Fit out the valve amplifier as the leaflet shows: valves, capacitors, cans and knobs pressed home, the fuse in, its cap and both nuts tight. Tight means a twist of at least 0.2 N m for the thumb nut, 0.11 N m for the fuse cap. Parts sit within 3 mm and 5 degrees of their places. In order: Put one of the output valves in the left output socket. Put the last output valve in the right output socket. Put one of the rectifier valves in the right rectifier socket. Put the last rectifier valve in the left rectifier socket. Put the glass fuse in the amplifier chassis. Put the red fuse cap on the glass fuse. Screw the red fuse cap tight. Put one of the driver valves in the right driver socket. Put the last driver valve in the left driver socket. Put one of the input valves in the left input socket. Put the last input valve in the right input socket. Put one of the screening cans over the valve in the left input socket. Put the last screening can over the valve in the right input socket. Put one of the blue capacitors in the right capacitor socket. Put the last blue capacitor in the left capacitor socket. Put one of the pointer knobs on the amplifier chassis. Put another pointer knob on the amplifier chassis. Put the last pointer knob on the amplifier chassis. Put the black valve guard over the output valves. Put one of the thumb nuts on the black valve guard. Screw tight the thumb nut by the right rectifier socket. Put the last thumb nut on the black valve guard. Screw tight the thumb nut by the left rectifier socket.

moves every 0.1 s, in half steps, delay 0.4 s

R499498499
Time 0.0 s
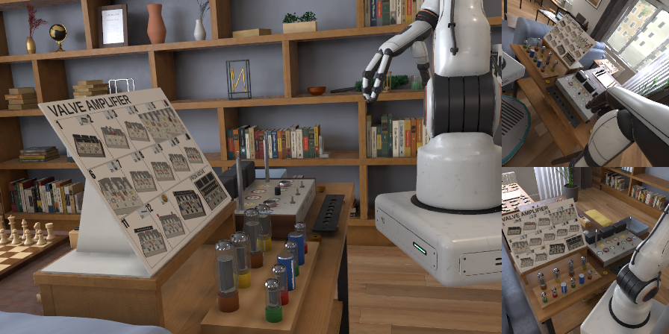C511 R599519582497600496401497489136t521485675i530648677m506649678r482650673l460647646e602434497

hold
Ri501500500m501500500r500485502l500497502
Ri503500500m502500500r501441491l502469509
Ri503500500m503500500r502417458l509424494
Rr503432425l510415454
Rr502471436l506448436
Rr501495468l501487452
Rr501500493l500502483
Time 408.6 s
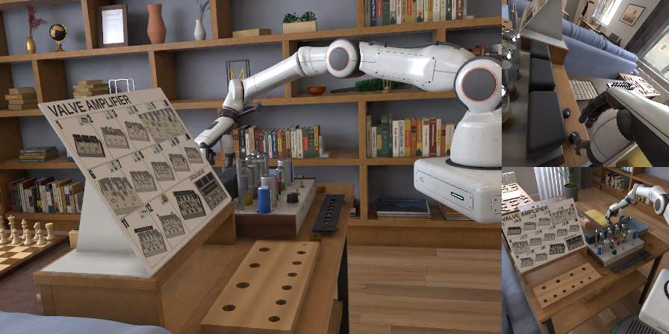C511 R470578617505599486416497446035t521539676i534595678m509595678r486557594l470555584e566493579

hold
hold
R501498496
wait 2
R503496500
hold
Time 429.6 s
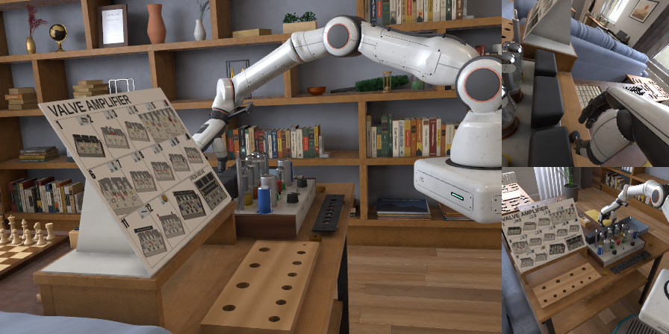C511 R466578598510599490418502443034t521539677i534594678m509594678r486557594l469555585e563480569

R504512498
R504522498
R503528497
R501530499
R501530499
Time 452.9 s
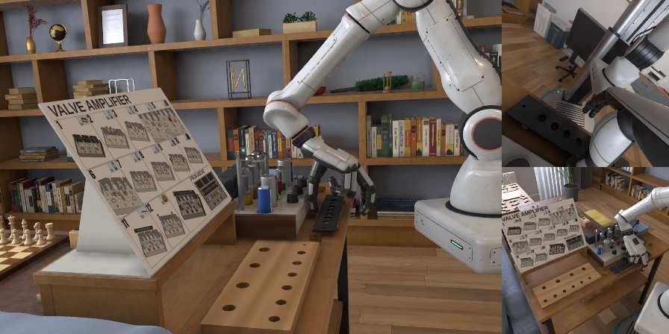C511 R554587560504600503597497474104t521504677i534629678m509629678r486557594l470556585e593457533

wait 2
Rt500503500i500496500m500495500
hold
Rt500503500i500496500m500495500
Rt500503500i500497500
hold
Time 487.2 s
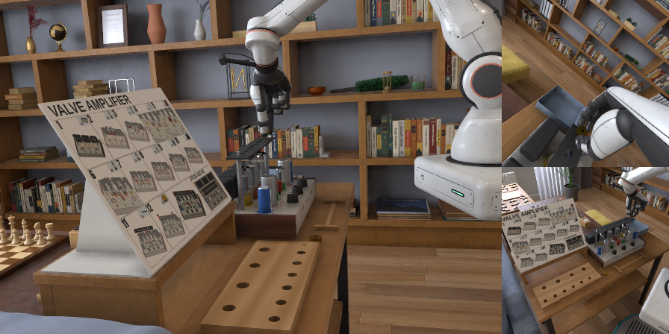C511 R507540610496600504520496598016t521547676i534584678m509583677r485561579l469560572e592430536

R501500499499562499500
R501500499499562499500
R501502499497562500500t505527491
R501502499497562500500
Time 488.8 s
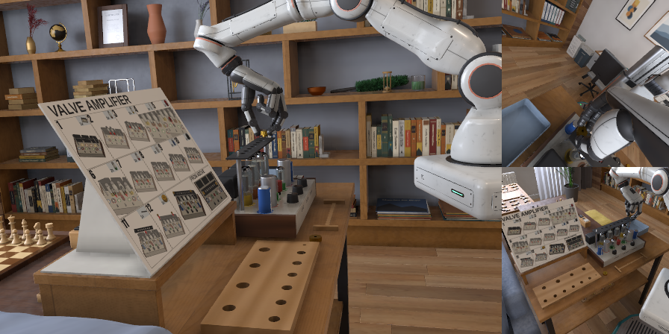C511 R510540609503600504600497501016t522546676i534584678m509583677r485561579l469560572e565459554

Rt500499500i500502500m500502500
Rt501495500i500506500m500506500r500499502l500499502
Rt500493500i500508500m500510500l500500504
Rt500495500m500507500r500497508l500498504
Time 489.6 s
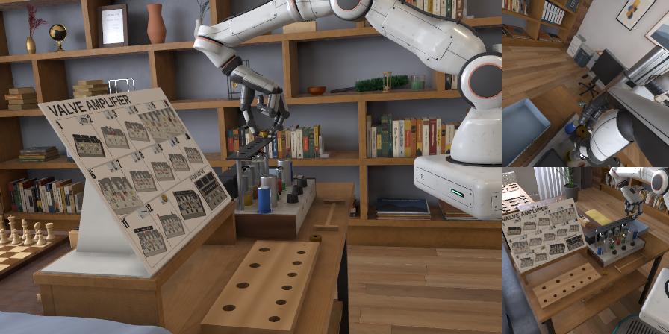C511 R510540610503600504600497501031t521539677i534592678m509592677r486560581l468559574e565459554

Rr500500503l501500502
Rr500501502l501500502
R503498500500498500500r500501502l500499502
R503498500500482500500r500501502
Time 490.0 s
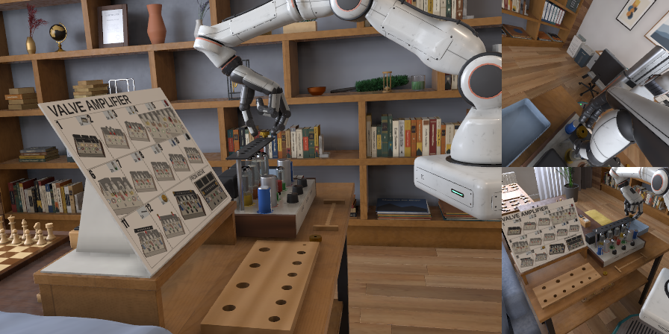C511 R510540610503600503600497501036t521537677i534595678m509595677r486556589l469557581e565459554

R501498499500464500500
R503496497500442500500l501500501
R504498498501424501500
R503496497501418501500
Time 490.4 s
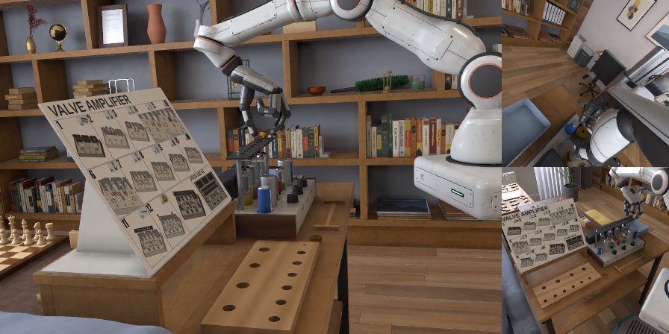C511 R510540610503600503600497503036t521537677i534595678m509595677r486557593l469556584e565459554

R503496497501416501500
R503496497501416501500
R503496497501418501500
R501496499501418501500
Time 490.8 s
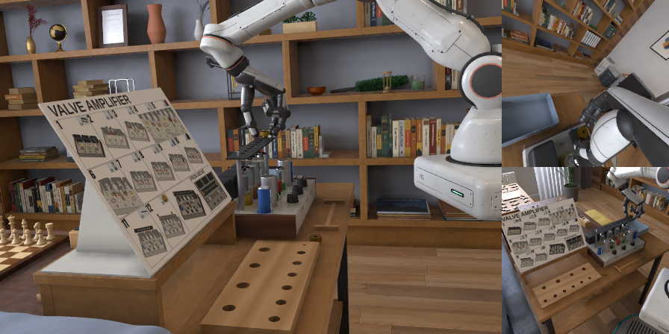C511 R509541610502600504591497542036t521537677i534595678m509595677r486557594l470556585e570449547

R503496500501418501500
R504496498501416501500
R504496498502418504500
R504496498502424504500
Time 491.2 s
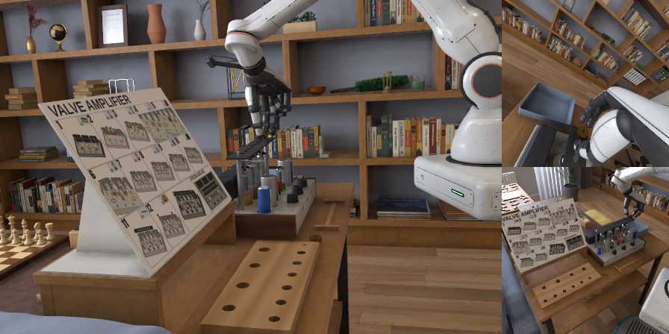C511 R507541610499600503540497592036t521537677i534595678m509595677r486557594l470556585e584435539

R504496498500432503500
R503498500500440503500
R503498503500450503500
R503496503500458503500
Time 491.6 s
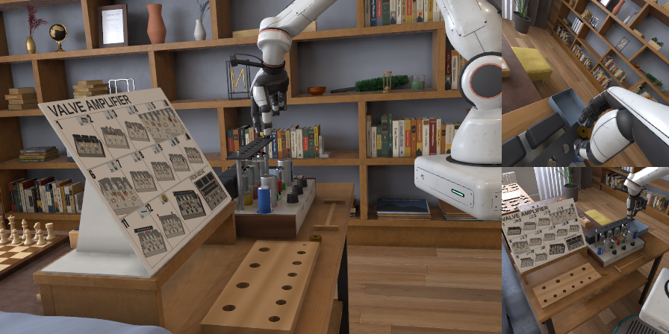C511 R506541609497600502485497599036t521537677i534595678m509595677r486557594l470556585e599427535

R503496500499464501500
R503496500499468501500
R501496501500472503500
R501498501500474503500
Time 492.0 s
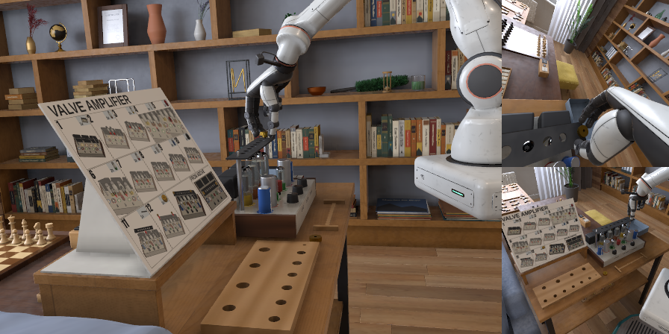C511 R505541608496600501439497579036t521537677i534595678m509595677r486557594l470556585e606425534

R501498501499472501500
R501498501499470501500
R501498501499468501500
R501500501499466501500
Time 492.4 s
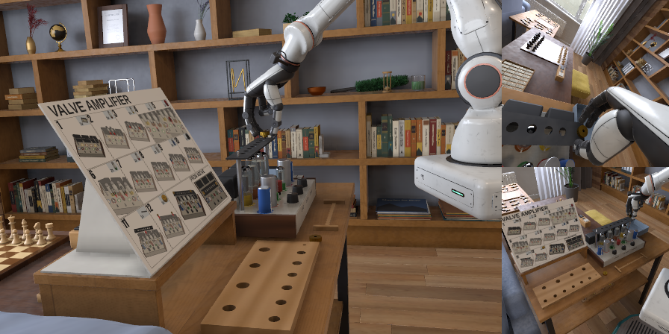C511 R506541607496600500422497562036t521537677i534595678m509595677r486557594l470556585e608425535

R500498500497462500500
R500496500497456500500
R500496500499446501500
R500496500499440501500
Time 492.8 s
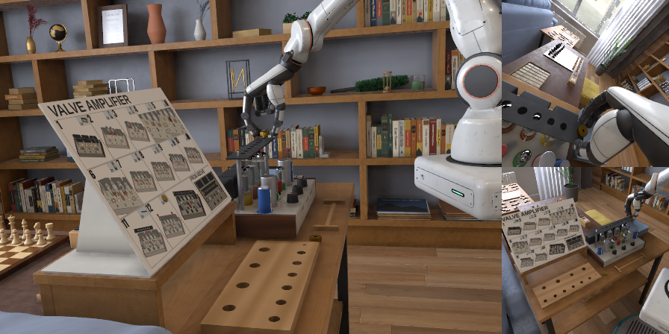C511 R506541607496600499411497545036t521537677i534595678m509595677r486557594l470556585e608425538

R500498500497430500500
R501498501497420500500
R501498501496418502500
R501498499496418499500
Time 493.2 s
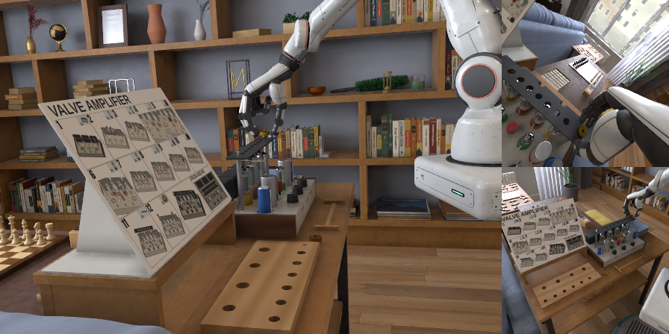C511 R506540606497600498400497506036t521537677i534595678m509595677r486557594l470556585e606427543

R503500500496416499500
R501500501496418499500
R501500501497428497500
R501500499498446496500
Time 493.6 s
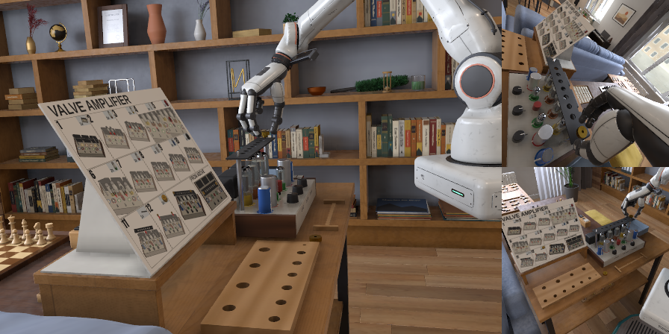C511 R508540605499600497415497448036t521537677i534595678m509595677r486557594l470556585e598434555

R500498497497470497500
hold
hold
hold
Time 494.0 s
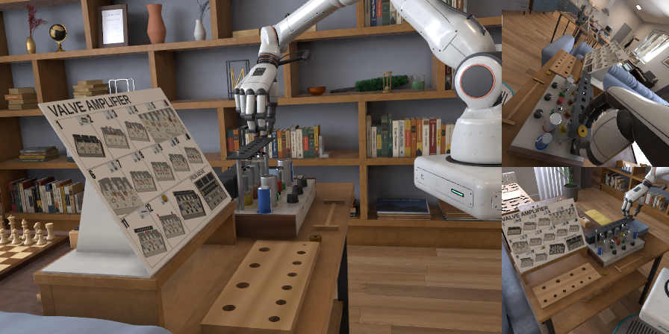C511 R509540605501600497456497410036t521537677i534595678m509595677r486557594l470556585e587446566

R503500497501500499500
R503502497
hold
hold
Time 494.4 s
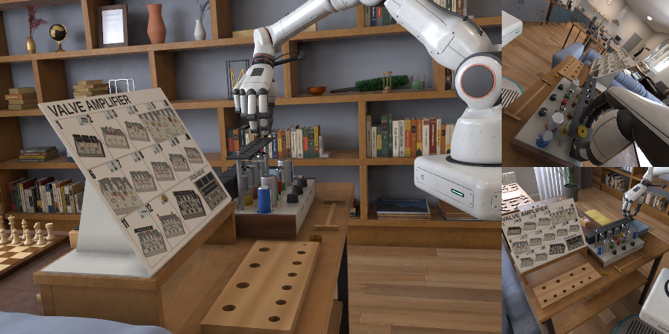C511 R509540605502600495464496407036t521537677i534595678m509595677r486557594l470556585e584450568

hold
Rt500505500i500496500m500496500
hold
Rt500505500i500496500m500496500
Rt500504500i500496500m500496500
Rt500504500i500496500m500496500
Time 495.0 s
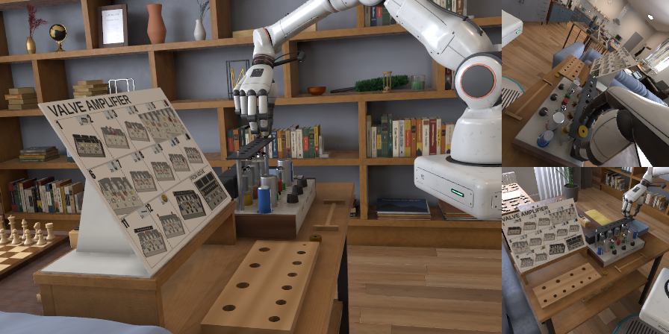C511 R509541605502600496464497407036t521537677i534595678m509595677r486557594l470556585e584450568

Rt500504500i500495500m500496500
Rt500499500i500495500m500496500
Ri500498500m500496500
Rt500506498i500498499m500499499
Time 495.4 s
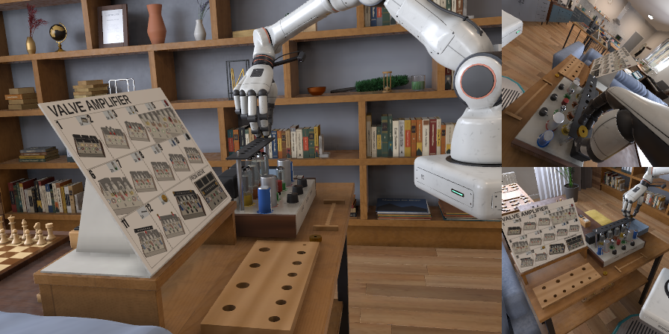C511 R509541605502600496464497407025t521543677i534590678m509590678r486557594l470556585e584450568

Rt501519495i499493497m500495497r500500497l500500497
Rt502524493i498490497m499492496r500500496l501500496
Rr500500496
Ri498490497r500500496l501501496
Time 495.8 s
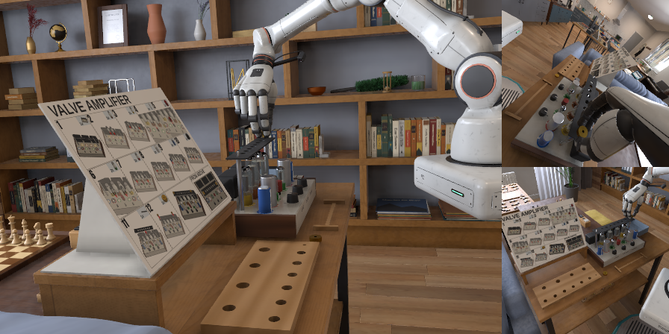C511 R509540605502600496464497407021t521543677i534586678m509585678r486557594l470556585e584450568

R501498496500506500500t502525492i498488496m500490496r500500496
R501498496500520500500t503528490i497486495m500488495r500500496l500501497
R503498497500536500500t503529490r500501496l500501497
R503498497500550503500r500501496l500501497
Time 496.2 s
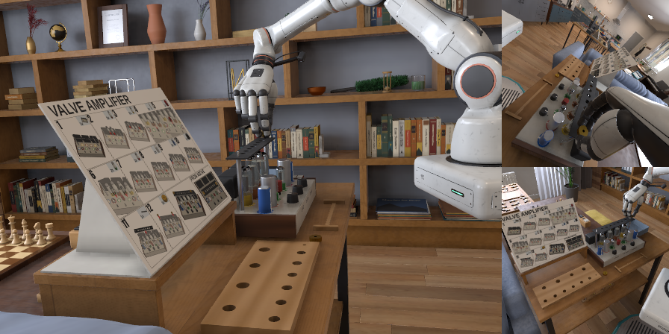C511 R509541605502600496464497407017t521547676i534585678m508585677r486557590l470556581e584450568

R503498497500560503500i498487495r500501496l500501497
R503498497501564501500
R501498499501564501500r499501497l500501497
R501498499501564501500
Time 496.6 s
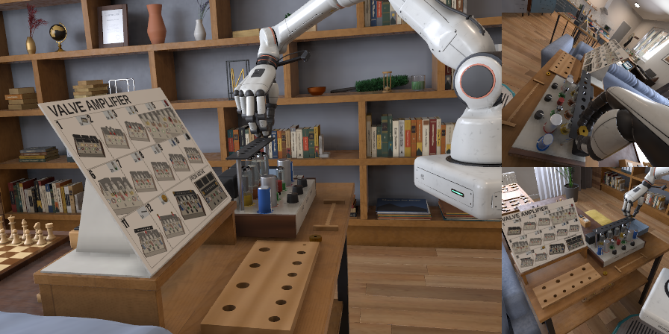C511 R509541605502600495446497416016t521547676i533584678m509585677r486557585l470558576e586447566

R501498499503564503500t505529490r499502499
R503498497503562503500
R501498499503562503500r500502499
R501498499501560501500
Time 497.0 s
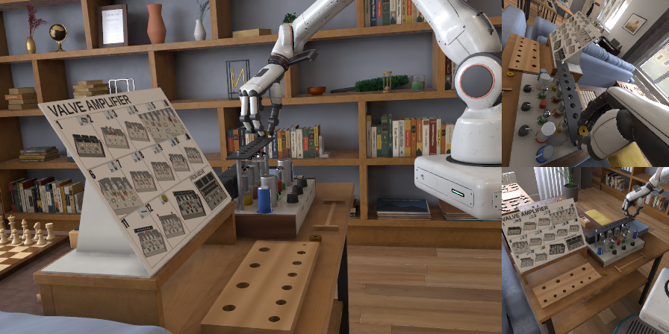C511 R508541605500600494414497450016t520547676i534584677m509585677r486558581l469559573e595438559

R500498497503554500500
R500500497503548500500
R501500499503542500500
R501500499503538500500
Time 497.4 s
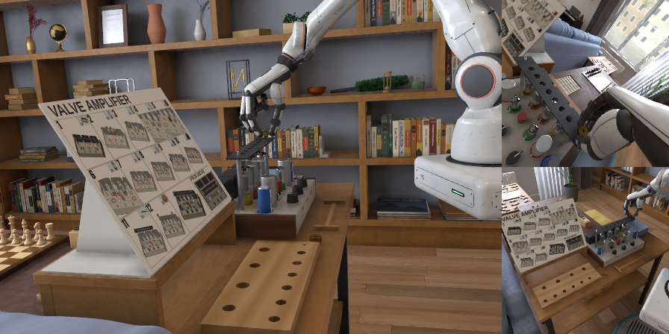C511 R507541605497600495400497495016t521547676i534584677m509585677r486560580l469559572e603430549

R501500499503532500500
R500500500503528500500
R500500500503526500500
R500500500501524499500
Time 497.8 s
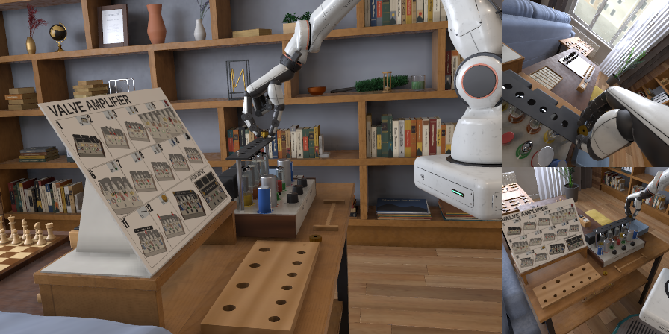C511 R506541606496600496405497531016t521548676i534585677m509585677r486560579l469559572e607426541

R500500500501522499500
R500500500500520500500
R500500500501520501500
R501500499501520499500
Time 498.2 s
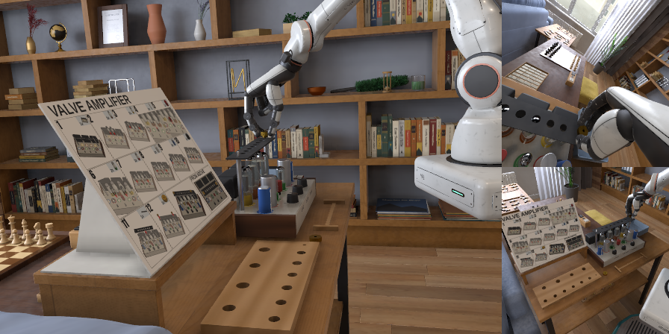C511 R506541607495600498414497551016t521548676i534585677m509585677r486560579l469559572e608425538

R501500499501520499500
R500500500501522499500
R500500500501524499500
R500500500500526500500
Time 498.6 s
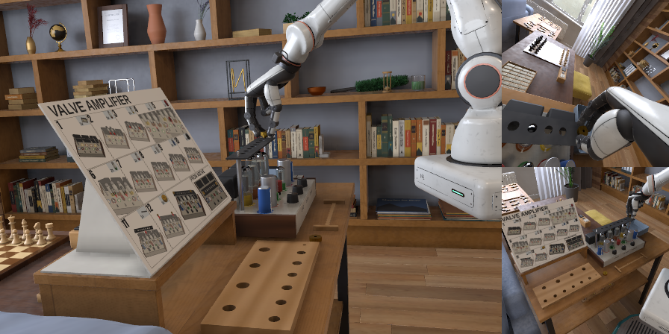C511 R506541607495600499422497562016t521547676i534584677m509585677r486560579l469559572e608425536

R500500500500530500500
R501500501501536499500
R501500501501544499500
R501500501501554499500
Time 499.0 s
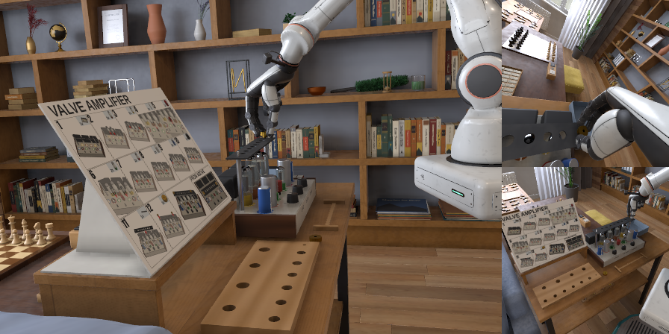C511 R505541607495600500435497576016t521548676i534584677m509585677r486560579l469559572e607425535

R501500501500560497500
R501500501500562497500
R503500500500562497500
R503500500500562497500
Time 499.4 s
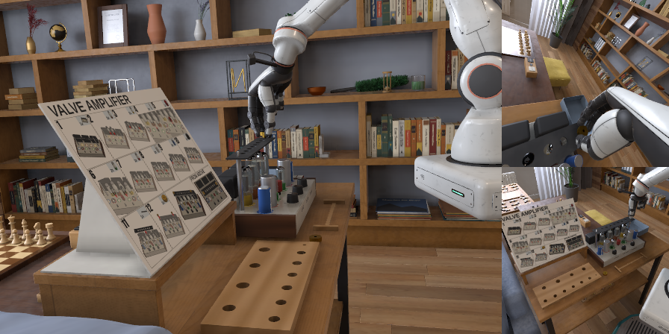C511 R506541608495600501456497590016t521548676i534584677m509585677r486560579l469559572e605425534

R501500501500564497500
R503500500500564497500
R503500500500562497500t505528490r499501500
R503500500499562499500
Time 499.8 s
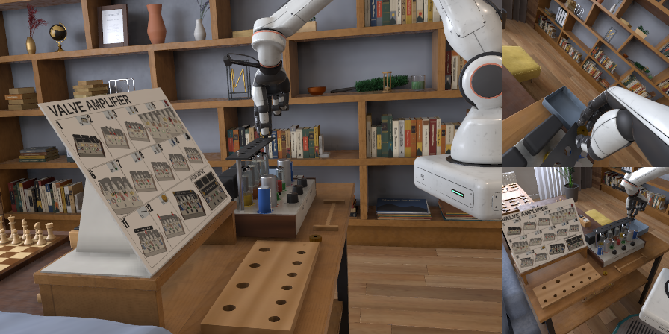C511 R506541609496600503507497600016t521548676i534584677m509585677r486560579l469559572e596428535

R504500501499562499500
R504500501499564499500
R504498501499564499500
R504498501496564499500
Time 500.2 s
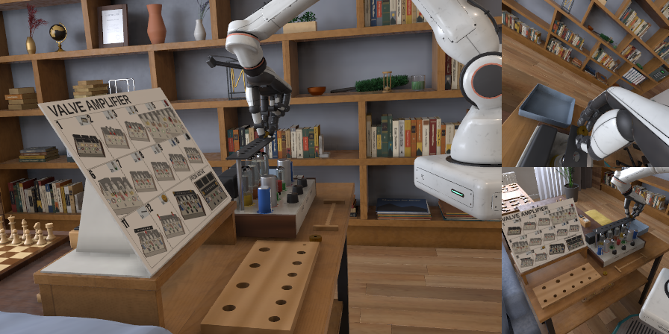C511 R507541610498600505553496585016t521548676i534584677m509585677r486561579l469559572e584435538

R504500501496562499500
R504500501499562499500
R504498501499556499500
R504500501497544500500
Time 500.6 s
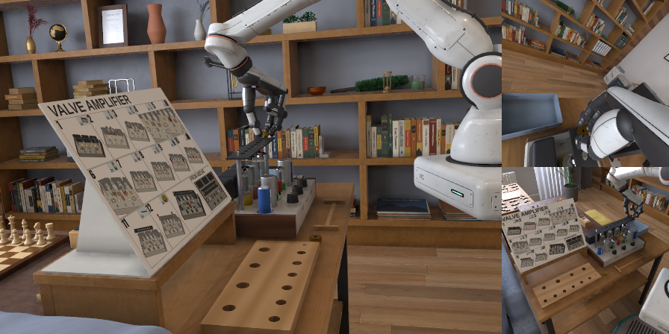C511 R508541610500600506583496555016t522547676i534584677m509584677r485561580l469559572e574445544

R504500501499526501500
R504498498499512501500
R504498498
hold
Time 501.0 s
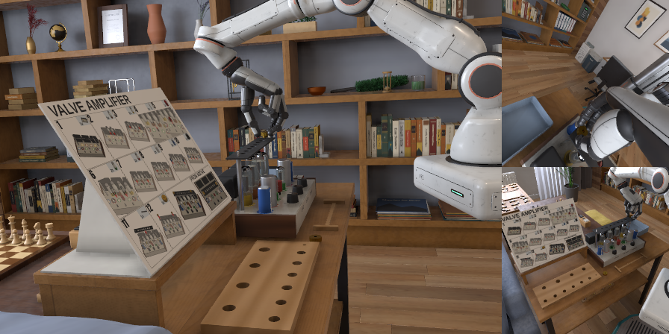C511 R509541610504600505600496509016t522547676i534584677m509584677r485561580l469559572e566456552

hold
Rt502515496i498493498m500494498
Rt499500500i500499500m500499500
Rt500499500i500501500m500501500
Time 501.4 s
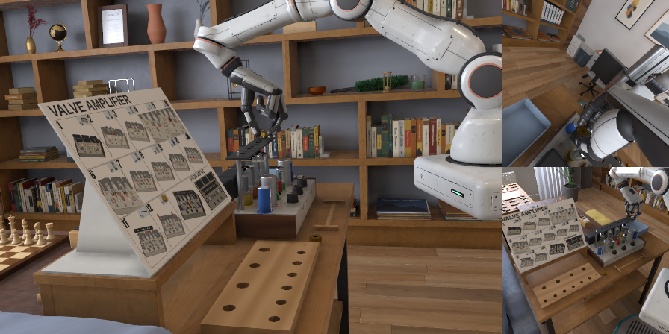C511 R510541610503600504600497500016t522547676i534584677m509584677r485561580l469559572e565459554

Rt500499500i500502500m500502500
Rt501499500i500503500m500503500
Rt501499500i500503500m500503500
Rt501493499i500507500m500508500r500497504l501498505
Rt500492499r501496505l500498505
Rt500495500i500505501r500500507l501498508
Rt500499500i500502500r500499505l501499506
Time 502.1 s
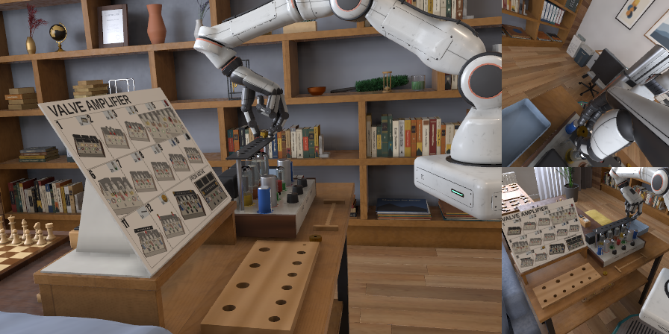C511 R510541610503600504600497500022t521544677i534587678m509587677r485561580l469559572e565459554

Rl500500504
Rt500501500r500500503l500500502
Rr500500503l500500502
Rr500500503
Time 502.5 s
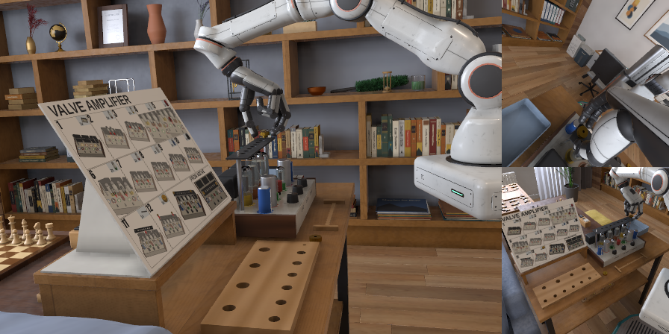C511 R510541610503600504600497500036t521537676i534594678m509595677r486558585l469557578e565459554

Rr500500503l501499502
R503498500500490500500r500500503
R503498500500472500500
R503498497500452500500
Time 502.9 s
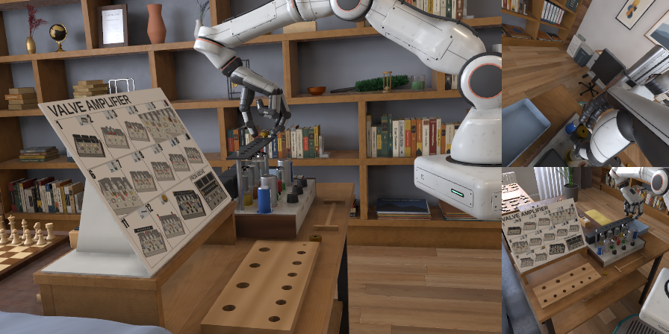C511 R510541610503600504600497500036t521538676i534595678m509595677r486558590l469556583e565459554

R503496497500432500500
R503496497501420501500
R501494496501418501500
R503496497501416501500
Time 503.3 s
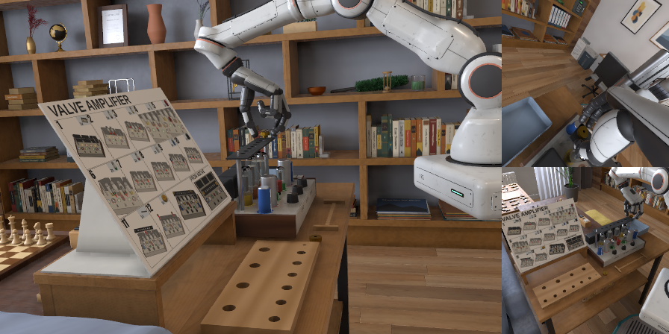C511 R510541610503600504599497510036t521538676i534595678m509595677r486557594l470555585e566457552

R503496497501416501500
R503496497501418501500
R503496497501418501500
R504496498501418501500
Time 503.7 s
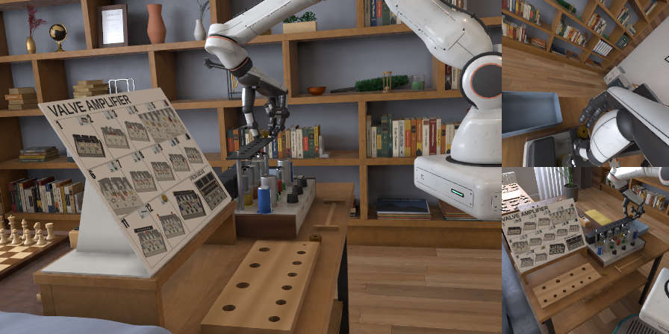C511 R508541610501600504578497563036t521538676i534595678m509595677r486557594l470555585e575443543

R503496500500416503500
R503496500502422504500
R506496500502428504500
R504496498500434503500
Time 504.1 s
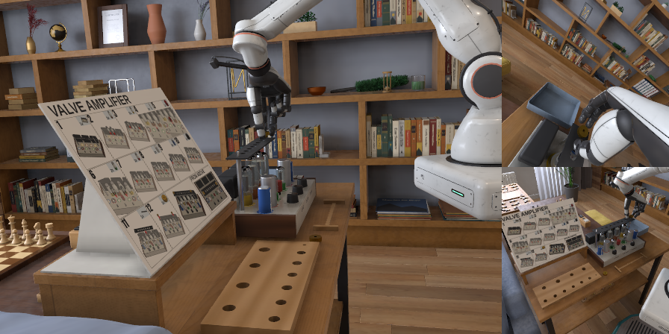C511 R507541610499600503532497595036t521538676i534595678m509595677r486557594l470555585e589432537

R503496500500446503500
R503496503500456503500
R503496503500462503500
R503498503499466501500
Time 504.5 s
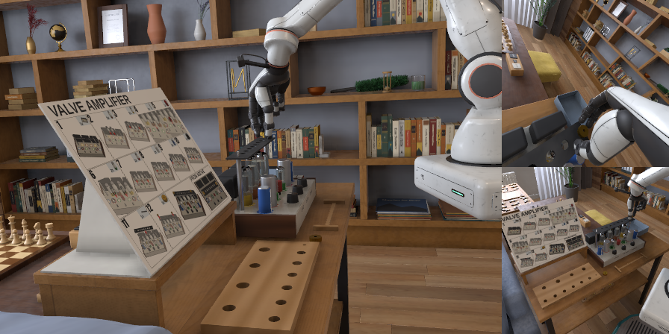C511 R506541609497600502471497596036t521538676i534595678m509595677r486557594l470555585e603426534

R501498501499470501500
R501498501499472501500
R503498500499472501500
R501498501499472501500
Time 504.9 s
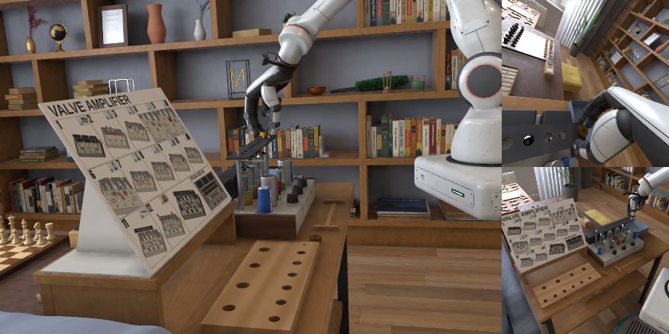C511 R506541607496600501433497575036t521538676i534595678m509595677r486557594l470555585e607425535

R501498501499470501500
R501498499499468501500
R500496500499464501500
R500496500497458503500
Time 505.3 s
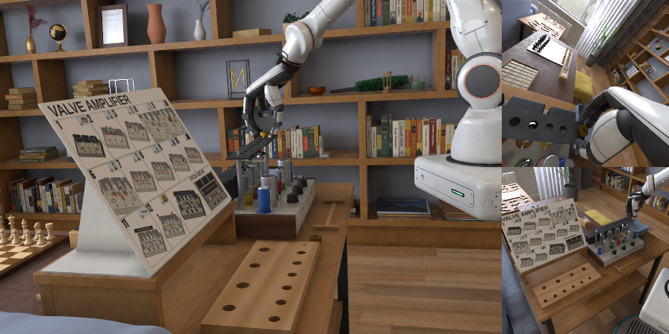C511 R506541607497600500418497557036t521538676i534595678m509595677r486557594l470555585e608425536

R501498501497452503500
R501498501499444501500
R500498500497434500500
R500498500497424500500
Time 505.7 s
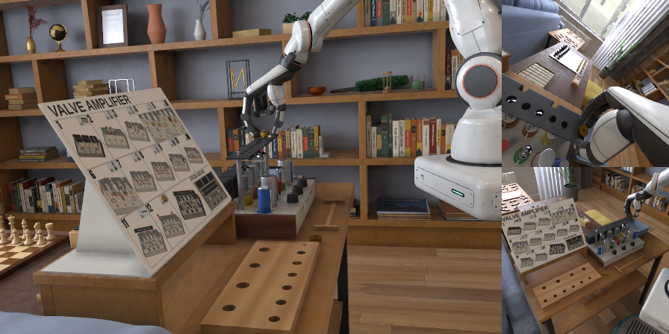C511 R506541606497600499406497535036t521538676i534595678m509595677r486557594l470555585e607426539

R500498500497420500500
R500498500497418500500
R501500501496416499500
R501500501496416499500
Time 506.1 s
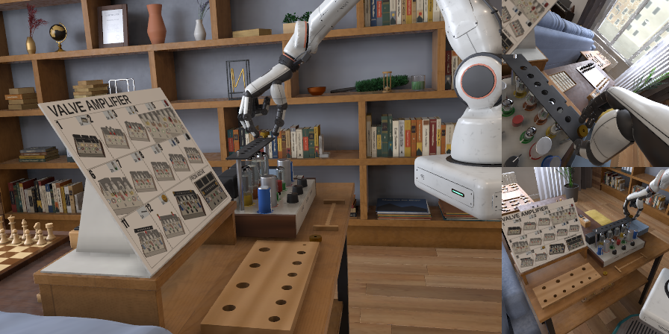C511 R507541605498600498400497493036t521538676i534595678m509595677r486557594l470555585e603429547

R500500500497422497500
R501500499497440497500
R501500499496458496500
R501498499498480496500
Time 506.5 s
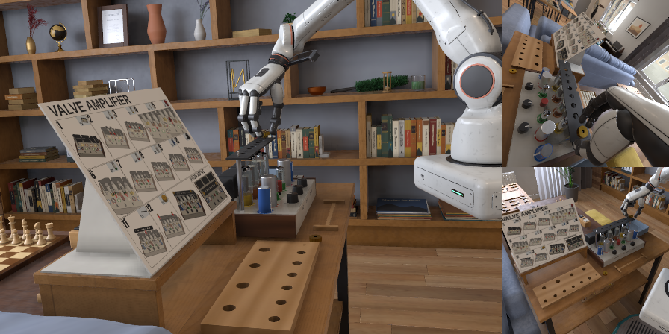C511 R508541605499600497424497435036t521538676i534595678m509595677r486557594l470555585e594439560

hold
hold
R503498500499500499500
hold
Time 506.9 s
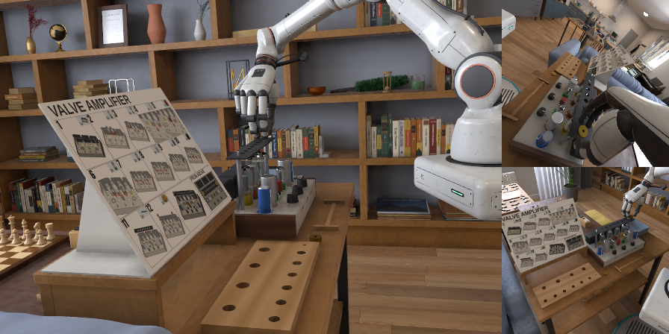C511 R509541605501600496463497407036t521538676i534595678m509595677r486557594l470555585e585449567

R503498497
Rt500503500i500497500m500497500
Rt500504500i500496500m500496500
R501498499t500504500
